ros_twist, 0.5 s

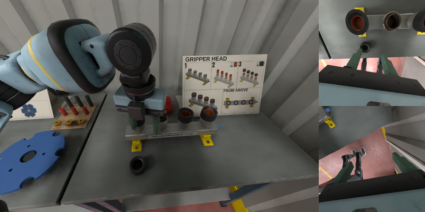R 331 -397 310, 0 0 -100, 0 -100 0, 110. L 409 77 179, 0 0 -100, -6 -100 0, 54. Base. Head 7 41. Camera 207 10 442, 74 9 -66, 12 -99 0

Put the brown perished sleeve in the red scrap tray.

right_twist: {linear: {x: 0.000, y: 0.000, z: 0.000}, angular: {x: 0.00, y: 0.00, z: 0.00}}
right_gripper: {position: 0.110}
left_twist: {linear: {x: 0.123, y: -0.060, z: -0.005}, angular: {x: 0.00, y: 0.00, z: 0.00}}
left_gripper: {position: 0.054}
cmd_vel: {linear: {x: 0.000, y: 0.000}, angular: {z: 0.000}}
head: {pan: 0.00, tilt: 0.00}
